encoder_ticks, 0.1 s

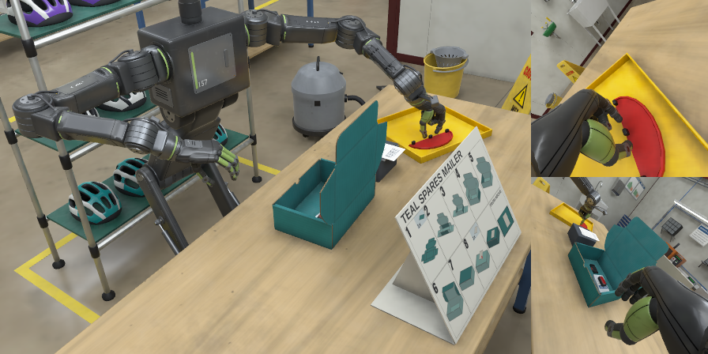R joints 103 85 -106 114 -52 40 132, 433 -262 1041, 19 29 -94, 50 79 34, 42, tips 15 18 124, 20 75 125, 4 75 125, -13 76 122, -27 78 109. L joints 78 55 -94 72 50 -79 101, 554 496 880, -1 0 -100, -28 -96 1, 19, tips 15 -23 124, 15 -71 125, 6 -43 74, -10 -41 66, -21 -39 59. Torso joints 442. Base. Camera 1346 -911 1768, -63 55 -55, 69 72 -7
3221,3012,842,3345,1461,2500,3550,42,15,18,124,20,75,125,4,75,125,-13,76,122,-27,78,109,2933,2671,976,2864,2617,1154,3194,19,15,-23,124,15,-71,125,6,-43,74,-10,-41,66,-21,-39,59,442,0,0,2048

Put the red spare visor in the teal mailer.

3221,3012,842,3345,1461,2500,3550,42,15,18,124,20,76,125,4,75,125,-13,76,122,-27,77,109,2919,2664,976,2852,2611,1169,3200,21,15,-21,124,15,-72,125,6,-44,74,-10,-41,66,-21,-38,59,442,0,0,2048
